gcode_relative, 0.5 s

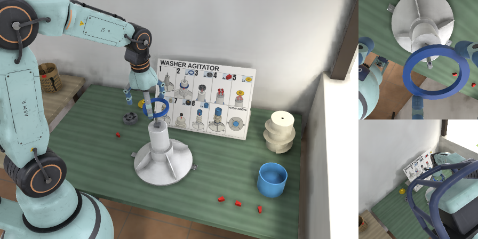R 344 -158 304, 0 -1 -100, 1 -100 1, 107, tips 0 -68 147, 51 29 146, -51 28 146. Base. Camera -355 -545 976, 67 27 -69, 31 -95 -7

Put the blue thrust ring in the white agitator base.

G91 G1 X1.8 Y7.2 Z-56.9 A0.0 B0.0 C-0.5 S92.4
